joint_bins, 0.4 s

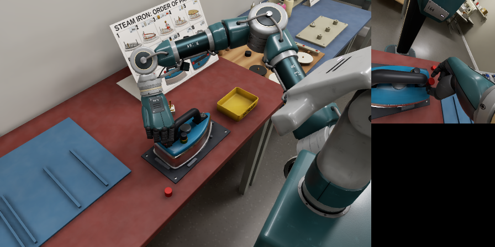R joints 118 38 -119 94 -31 84 79, 444 -88 106, 0 0 -100, -80 60 0, 15, tips 15 26 124, 16 69 125, 6 44 74, -10 41 66, -21 39 59. Torso joints 555. Base. Camera 113 308 707, 38 -57 -72, -83 -56 0

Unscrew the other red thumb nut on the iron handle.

128 128 128 128 128 128 128 21 128 131 128 128 124 128 128 128 128 128 128 128 128 128 128 128 128 128 128
